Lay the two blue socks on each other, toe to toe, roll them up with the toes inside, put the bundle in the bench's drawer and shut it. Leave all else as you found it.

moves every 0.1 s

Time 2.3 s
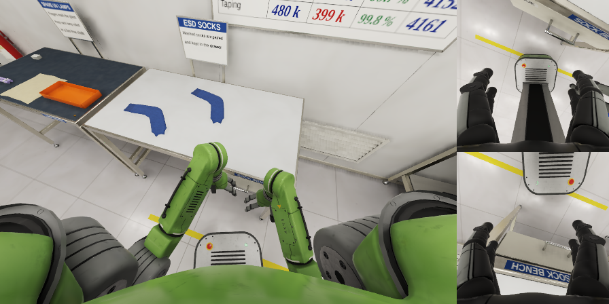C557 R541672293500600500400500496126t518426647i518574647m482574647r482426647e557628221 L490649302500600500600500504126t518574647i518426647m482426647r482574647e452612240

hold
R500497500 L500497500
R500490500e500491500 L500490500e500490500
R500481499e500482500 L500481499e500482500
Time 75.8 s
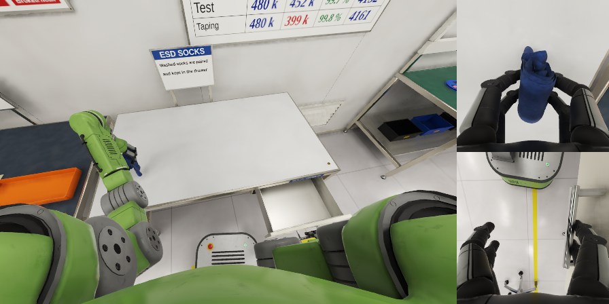C557 R611719253483598496479500598126t518429647i518571647m482571647r482429647e548637244 L382658342500600500405500469024t518524647i518484647m482481647r482518648e425617281

hold
hold
hold
hold
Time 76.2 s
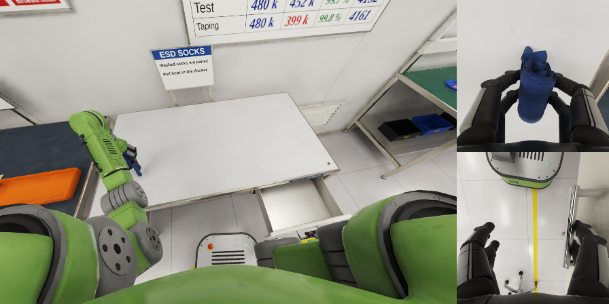C557 R611719253483598496479500598126t518429647i518571647m482571647r482429647e548637244 L382658342500600501405500469024t518524647i518484647m482481647r482518648e425617281

hold
hold
hold
hold
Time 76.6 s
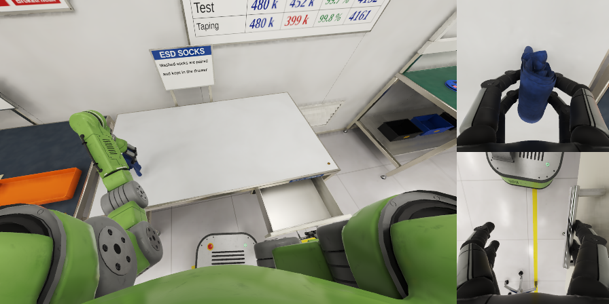C557 R611719253483598496479500598126t518429647i518571647m482571647r482429647e548637244 L382658342500600501405500469024t518524647i518484647m482481647r482518648e425617281

hold
hold
hold
hold
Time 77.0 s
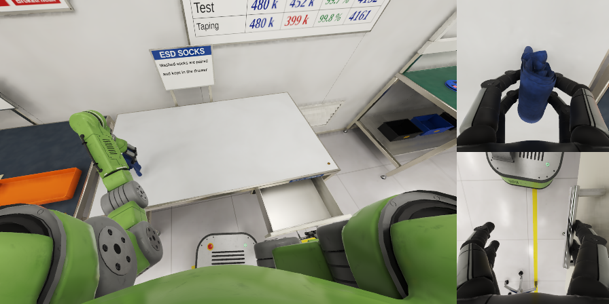C557 R611719253483598496479500598126t518429647i518571647m482571647r482429647e548637244 L382658342500600501405500469024t518524647i518484647m482481647r482518648e425617281

hold
hold
hold
hold
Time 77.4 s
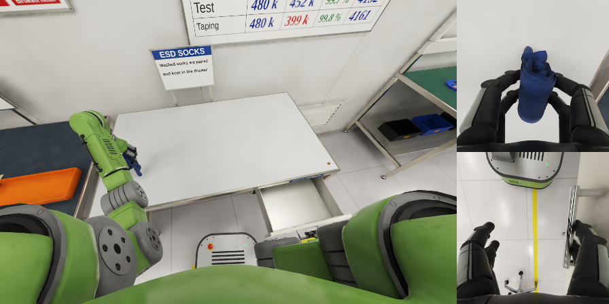C557 R611719253483598496479500598126t518429647i518571647m482571647r482429647e548637244 L382658342500600501405500469024t518524647i518484647m482481647r482518648e425617281

L523499498500503500500
L546500496500506500500
Rm500501500 L557501494500508500500
Rm500501500 L557500494500508500500
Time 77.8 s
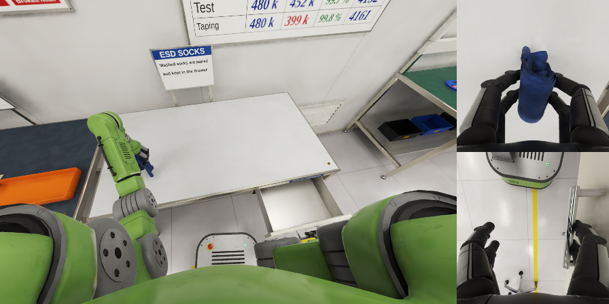C557 R611719253483598496479500598126t518429647i518571647m482572646r482429647e548637244 L399658341499600501403499477024t518524647i518484647m482481647r482518648e433620276

L557500495499508499500
Rm500499500 L556501496499507499500
L555501496500507499500
L556501495500508499500
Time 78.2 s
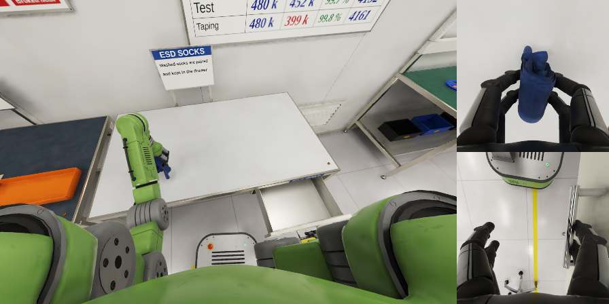C557 R611719253483598496479500598126t518429647i518571647m482571646r482429647e548637244 L423659339499600501401499488024t518524647i518484647m482481647r482518648e443622270

L556501495499508499500
L557500495499507499500
L556501495500507499500
L555501495500508499500
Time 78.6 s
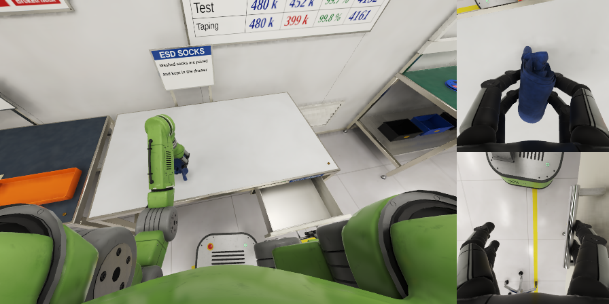C557 R611719253483598496479500598126t518429647i518571647m482571646r482429647e548637244 L447659338499600501400499499024t518523647i518484647m482481647r482518648e450624266

L555501495500508499500
L555500495500507499500
L555501495500507499500
L555500495500507499500
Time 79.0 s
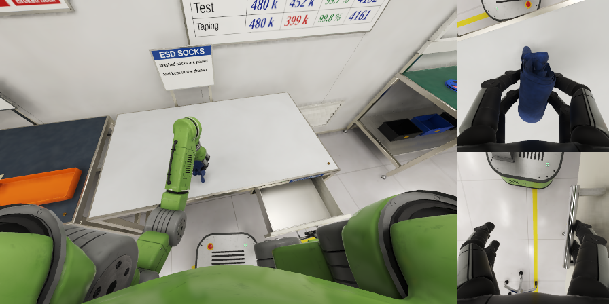C557 R611719253483598496479500598126t518429647i518571647m482571646r482429647e548637244 L470660336499600500400499509024t518523647i518484647m482481647r482518648e456625265

L555500495500508499500
L555500495500508499500
L555500495500507499500
L555500495500507499500
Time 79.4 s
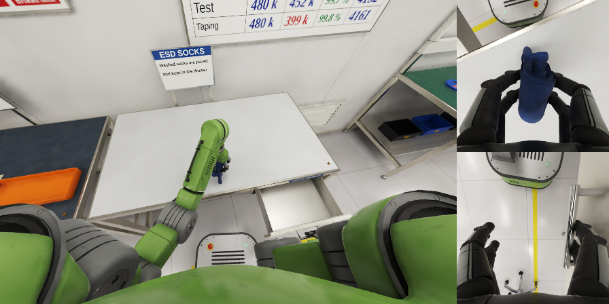C557 R611719253483598496479500598126t518429647i518571647m482571646r482429647e548637244 L490660335499600500402499519024t518523647i518484647m482481647r482518648e464625268

L555501493500508499500
L554501491500508499500
L553501489500508499500
L553502486500508498500
